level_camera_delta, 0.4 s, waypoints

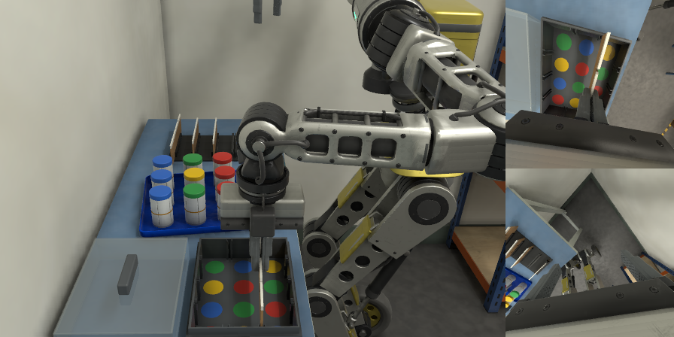R 44 266 1365, 0 100 0, 47 0 89, 110. L 15 455 542, 0 100 1, 100 0 2, 2. Base. Camera 533, 0 48 87, 100 -1 0

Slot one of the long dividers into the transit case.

R500500500500500500500 L500505502499500500498 B500500500
